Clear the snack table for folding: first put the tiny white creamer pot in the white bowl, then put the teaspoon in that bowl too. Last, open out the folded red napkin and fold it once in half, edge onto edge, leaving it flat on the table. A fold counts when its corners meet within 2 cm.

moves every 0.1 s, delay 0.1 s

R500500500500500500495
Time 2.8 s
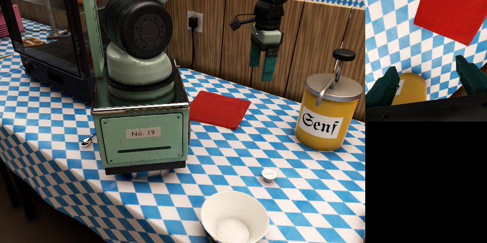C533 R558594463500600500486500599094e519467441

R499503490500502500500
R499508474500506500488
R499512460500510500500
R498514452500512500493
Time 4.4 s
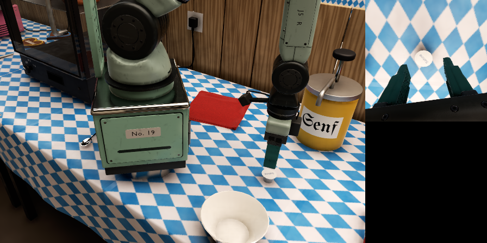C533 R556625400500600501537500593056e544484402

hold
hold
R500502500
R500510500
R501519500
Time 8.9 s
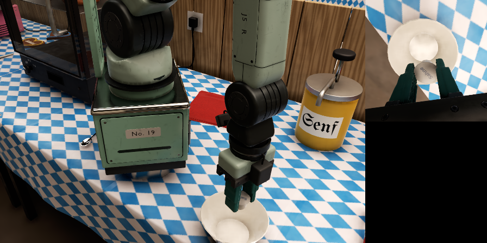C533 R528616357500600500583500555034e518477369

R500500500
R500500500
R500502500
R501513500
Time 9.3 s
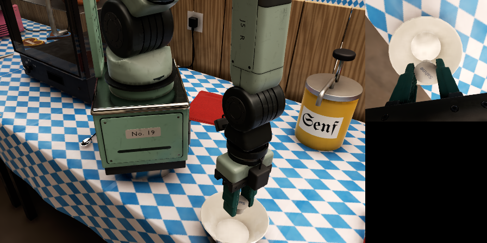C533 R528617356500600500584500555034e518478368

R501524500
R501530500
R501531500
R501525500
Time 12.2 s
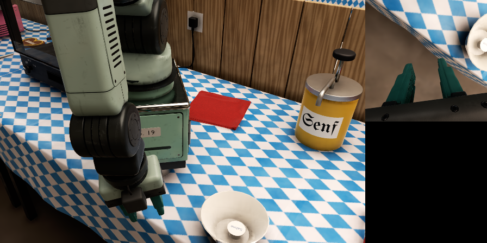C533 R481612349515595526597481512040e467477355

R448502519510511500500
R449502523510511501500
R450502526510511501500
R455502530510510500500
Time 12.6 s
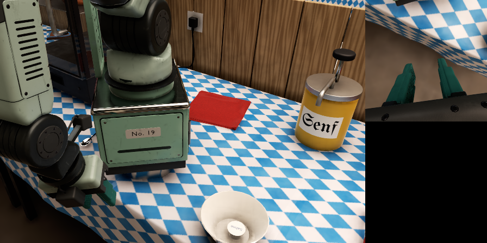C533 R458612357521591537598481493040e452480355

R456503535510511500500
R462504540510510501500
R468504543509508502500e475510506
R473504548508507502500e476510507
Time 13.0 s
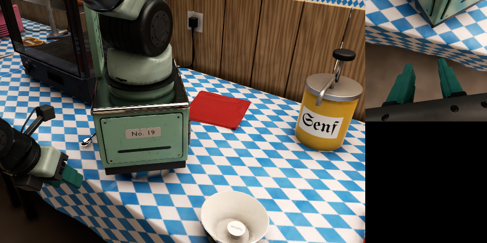C533 R440614372527585546595483475040e440485357

R479505551508507502500
R485505552508506502500
R489505554507506502497
R491506553507505502500
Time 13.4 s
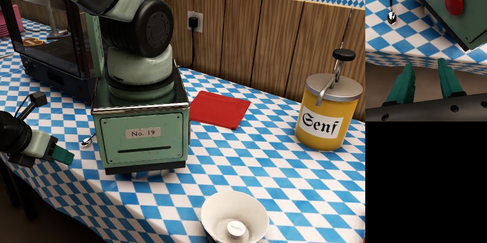C533 R430616394531579553592489463040e430489359

R492506554507505501500
R492505554507505501500
R493506553507505502500
R497513552507505502500
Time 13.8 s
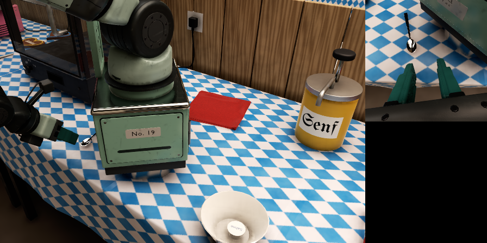C533 R427618418534574557589494454037e420497362

R502519548505504502500
R506521537503502501500
R508520525
R505513513
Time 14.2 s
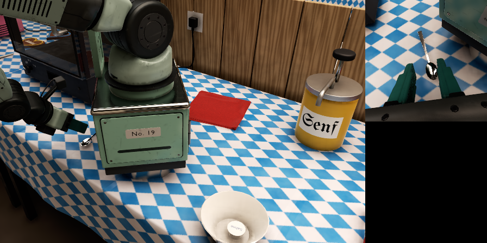C533 R427625438537571561586500448037e408511366

hold
hold
R500500499
R501502500
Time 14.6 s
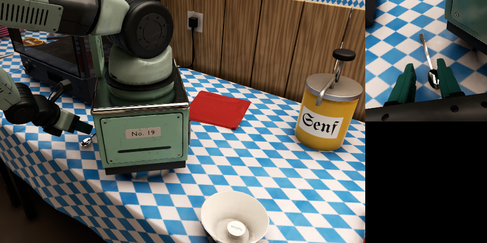C533 R429628441536570561586500449037e405515366

R506509505
R511516511500501500497
R511516511
R508513509500501500494
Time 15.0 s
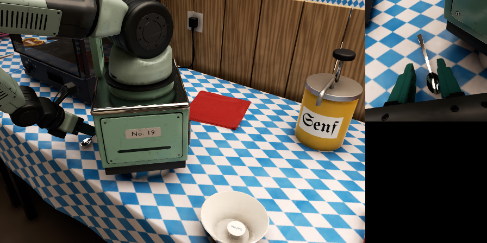C533 R431632444537570561586500448036e403521367

R506510508500500500494
R505508507
R503505504
hold
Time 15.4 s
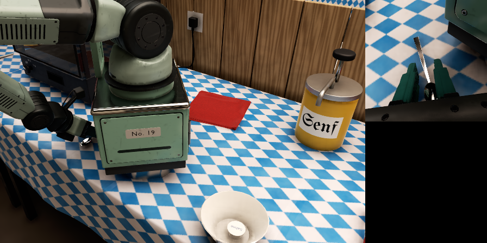C533 R434637447537570561585500448028e400528368

R500500500
R500500500499500500494
hold
R500500500500501500494
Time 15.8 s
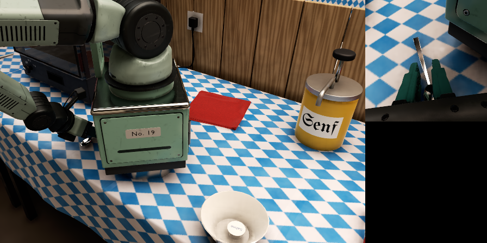C533 R434637448537571560585500448022e400528368

hold
R500500500500500500495
hold
R500500500500500500497
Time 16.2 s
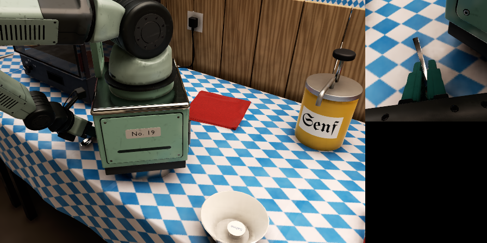C533 R434637448537571560585500447011e399528369

hold
R500500500500500500497
hold
hold
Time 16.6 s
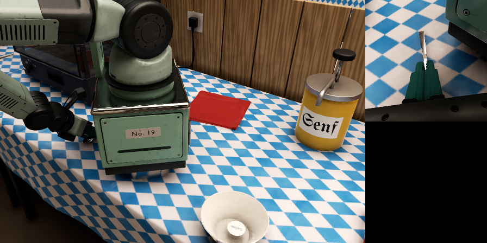C533 R434637448537571560585500447004e399528369

hold
R497488494
R493476487500500500504
R489470478
R487469470
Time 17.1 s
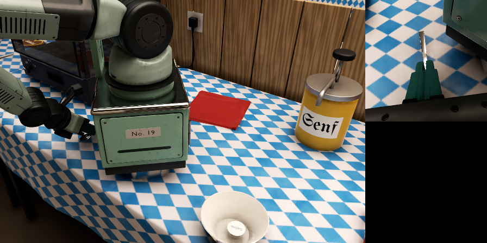C533 R433632445537571560585500448004e402521368

R486469465
R488472463500499500500
R492478461497495498500
R497484459494491496500
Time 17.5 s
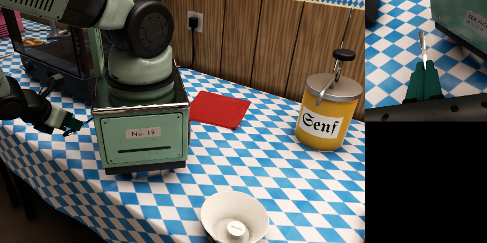C533 R427619431536571560586500448004e414502364

R501490460492487495500
R504494458490485495500
R507496457489485494500e518480502
R507497457490485494500e515483503
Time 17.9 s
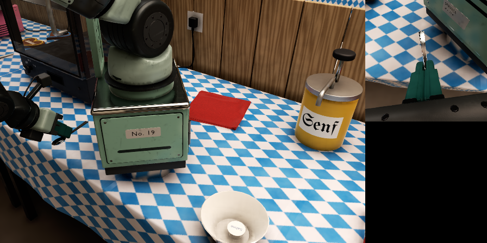C533 R427614413530576558593489465004e425491362

R507497457490485494500
R508497457490485494500
R510497458489485494500
R512497460489485495500
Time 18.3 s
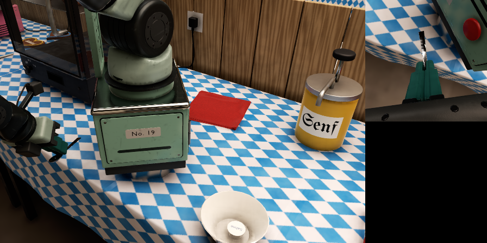C533 R431612394525581552597477490004e432485363

R515497462489485495500
R517496463490485494500
R519496467491485495500
R521496470491484496500
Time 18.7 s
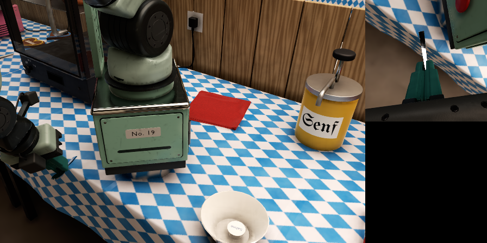C533 R437611377520587545594470516004e438480363

R523496473492483497500
R524495475493482498500
R526495477493482498500
R528496479493482498500
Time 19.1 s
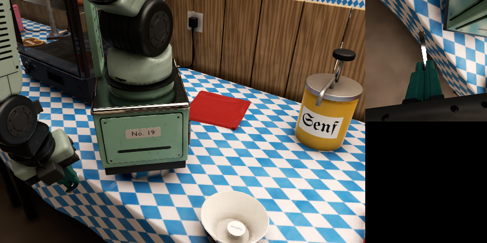C533 R446609365514591539585469543004e446477363

R530496482494483498500
R532495483494482499500
R533494484493482499500
R533495485493482498500
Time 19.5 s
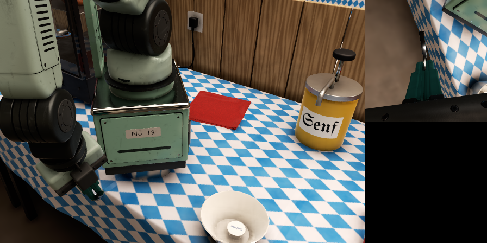C533 R459607357506594532570473567004e456474362

R534495487494482498500
R534496489494482498500
R534496492493483498500
R533496494493483499500
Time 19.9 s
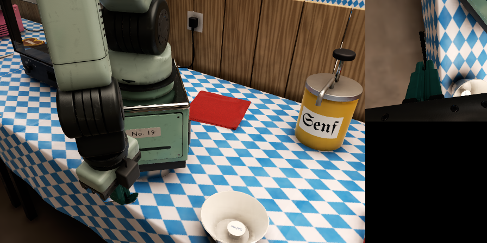C533 R474605351501597524548479585004e466471362

R534497496494482499500
R534497499496482500500e522497503
R535497503496482501500
R536498506497482502500
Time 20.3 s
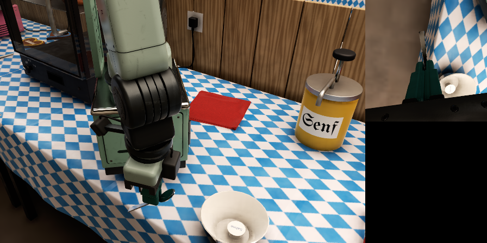C533 R489604350496599515523486596004e476469364

R537499509497481503500
R535499512497482503500
R535499515497482503500
R536499517497482503500
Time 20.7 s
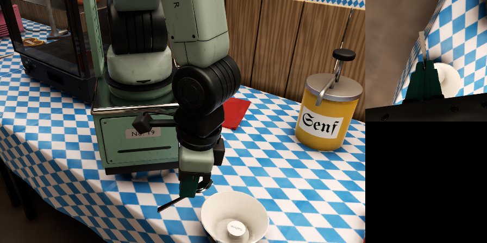C533 R504603353489599508496491600004e491468368

R535500518497482503500
R536500518497481503500
R535500518498482503500
R534502518498483503500
